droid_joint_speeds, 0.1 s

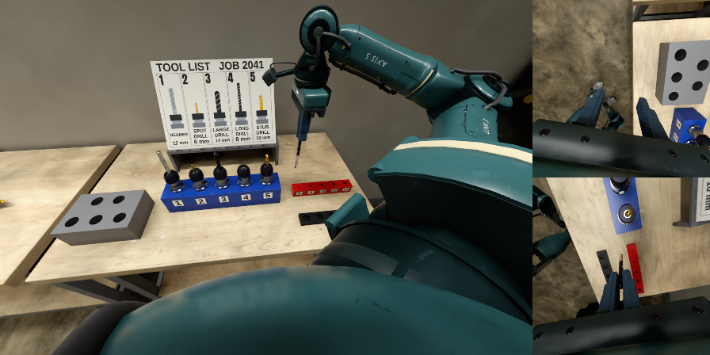R joints 98 84 -76 120 -78 109 -18, 336 -378 1082, 0 0 -100, 83 -56 0, 7. L joints 86 48 -69 92 -92 108 -97, 493 266 1052, 0 0 -100, 64 -77 0, 50. Torso joints 402. Base. Head -40 46. Camera 91 -52 1331, 53 -45 -72, -64 -76 0

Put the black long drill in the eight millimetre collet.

[0.02, -0.62, -0.02, -0.05, 0.08, -0.07, 0.58, 1.00, 0.01, -0.01, 0.00, -0.01, 0.00, 0.01, 0.00, 0.55, -0.006, 0.000, 0.000, 0.00, 0.00, 0.00]
